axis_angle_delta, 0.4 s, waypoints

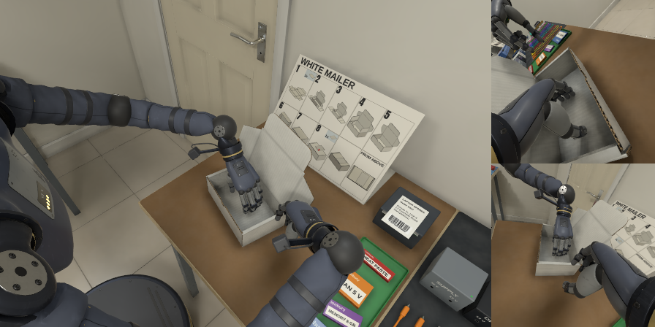R 522 -215 922, -16 32 -93, 49 85 21, 25, tips 15 19 124, 16 75 126, 7 43 75, -10 40 66, -22 39 59. L 525 -31 819, 0 -2 -100, 3 100 -1, 70, tips 15 -3 124, 21 -87 126, 5 -88 125, -13 -90 122, -27 -91 108. Base. Camera 245 -478 1569, 37 55 -75, 84 -55 1

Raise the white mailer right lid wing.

right position: 2.1 -2.6 0.2; rotation: 0.24 0.60 -0.76 17.6; thumb: 0.0 0.0 0.0; middle: 0.0 0.0 0.0; ring: 0.0 0.0 -0.1; little: 0.1 0.0 0.0
left position: -0.1 0.3 -1.5; rotation: -0.61 0.79 0.03 0.5; gripper: 6.8; thumb: 0.0 -0.4 0.1; index: 0.0 -0.1 0.0; middle: 0.0 0.0 0.0; ring: 0.0 0.0 0.0; little: 0.0 0.0 0.0
base: 0.0 0.0 0.0
